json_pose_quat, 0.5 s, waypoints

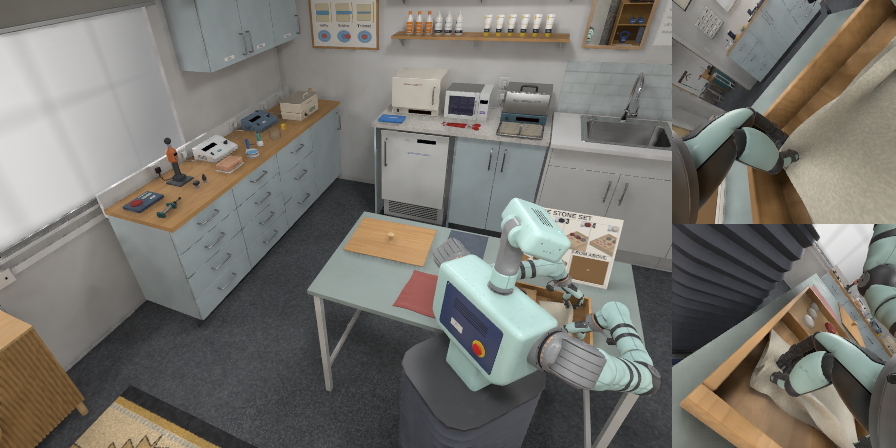R 439 -4 31, 0 0 -100, -64 77 0, 4, tips 15 35 103, 18 52 106, 3 51 106. L 590 121 29, 0 0 -100, -64 77 0, 5, tips 14 -32 103, 17 -49 106, 5 -49 105. Base. Camera -678 -565 1296, 31 76 -57, 91 -42 -6
{"right": {"position": [0.439, -0.004, 0.031], "rotation": [0.002, -0.340, 0.940, 0.002], "gripper": 0.004, "thumb": [0.015, 0.035, 0.103], "index": [0.018, 0.052, 0.106], "middle": [0.003, 0.051, 0.106]}, "left": {"position": [0.590, 0.121, 0.029], "rotation": [0.001, -0.340, 0.941, -0.001], "gripper": 0.005, "thumb": [0.014, -0.032, 0.103], "index": [0.017, -0.049, 0.106], "middle": [0.005, -0.049, 0.105]}, "base": [0.000, 0.000, 0.000]}

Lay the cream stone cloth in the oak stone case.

{"right": {"position": [0.434, 0.007, 0.076], "rotation": [0.000, -0.332, 0.943, -0.001], "gripper": 0.066, "thumb": [0.013, 0.001, 0.104], "index": [0.018, 0.078, 0.105], "middle": [0.003, 0.078, 0.105]}, "left": {"position": [0.588, 0.124, 0.067], "gripper": 0.066, "thumb": [0.013, 0.000, 0.104], "index": [0.018, -0.077, 0.105], "middle": [0.003, -0.078, 0.105]}}
